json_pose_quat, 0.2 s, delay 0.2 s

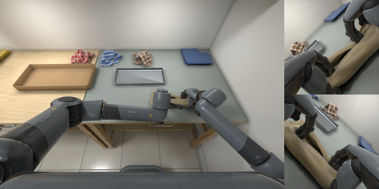R 508 -264 18, 3 0 -100, 98 19 3, 58, tips 17 6 124, 27 81 125, 6 79 125, -13 40 67. L 503 -117 17, 3 0 -100, -98 19 -3, 36, tips 17 -22 123, 26 -75 125, 6 -74 124, -13 -40 60. Base. Head 0 54. Camera 123 0 629, 58 0 -81, 0 -100 0
{"right": {"position": [0.508, -0.264, 0.018], "rotation": [0.011, 0.636, 0.772, 0.008], "gripper": 0.058, "thumb": [0.017, 0.006, 0.124], "index": [0.027, 0.081, 0.125], "middle": [0.006, 0.079, 0.125], "ring": [-0.013, 0.040, 0.067]}, "left": {"position": [0.503, -0.117, 0.017], "rotation": [0.012, -0.636, 0.771, -0.008], "gripper": 0.036, "thumb": [0.017, -0.022, 0.123], "index": [0.026, -0.075, 0.125], "middle": [0.006, -0.074, 0.124], "ring": [-0.013, -0.040, 0.060]}, "base": [0.000, 0.000, 0.000], "head": [0.000, 0.949]}

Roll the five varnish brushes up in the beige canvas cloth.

{"right": {"position": [0.502, -0.264, 0.017], "rotation": [0.010, 0.636, 0.772, 0.007], "gripper": 0.052, "thumb": [0.017, 0.007, 0.124], "index": [0.026, 0.075, 0.125], "middle": [0.006, 0.073, 0.125], "ring": [-0.013, 0.040, 0.066]}, "left": {"position": [0.498, -0.116, 0.017], "gripper": 0.030, "thumb": [0.017, -0.027, 0.123], "index": [0.026, -0.070, 0.124], "middle": [0.006, -0.072, 0.124], "ring": [-0.013, -0.040, 0.066]}}
